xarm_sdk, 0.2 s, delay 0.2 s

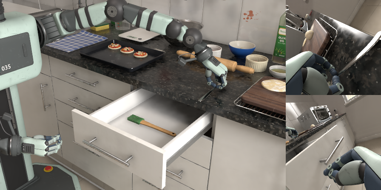R 395 -47 780, 0 98 -21, 100 0 0, 0, tips 11 42 101, 17 37 103, 3 42 105, -10 42 102. L 709 429 876, 4 17 -98, -100 -2 -5, 0, tips 15 -32 89, 16 -45 92, 5 -37 54, -8 -36 48. Camera 1155 -564 1391, -55 70 -46, 78 62 0
right.set_servo_cartesian([394.6, -47.4, 780.3, 179.6, -77.8, 90.4])
right.set_gripper_position(0)
right.move_thumb(10.6, 42.2, 101.5)
right.move_index(17.4, 36.9, 103.5)
right.move_middle(3.0, 41.9, 104.7)
right.move_ring(-10.3, 42.2, 102.4)
left.set_servo_cartesian([708.8, 428.8, 876.5, -177.3, 9.8, -88.3])
left.set_gripper_position(0)
left.move_thumb(14.9, -31.5, 89.3)
left.move_index(16.4, -44.9, 91.5)
left.move_middle(5.3, -37.4, 54.0)
left.move_ring(-8.3, -35.6, 48.4)

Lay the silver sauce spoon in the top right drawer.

right.set_servo_cartesian([394.6, -47.6, 780.3, 179.5, -77.8, 90.4])
right.move_thumb(18.1, 70.6, 81.1)
right.move_index(15.6, 19.5, 92.6)
right.move_middle(4.4, 30.5, 98.0)
right.move_ring(-10.3, 42.4, 102.4)
left.set_servo_cartesian([708.9, 429.2, 879.5, -177.2, 9.8, -88.2])
left.move_thumb(15.3, -34.2, 88.2)
left.move_index(16.8, -41.9, 89.7)
left.move_middle(5.3, -37.5, 54.0)
left.move_ring(-8.3, -34.8, 49.0)
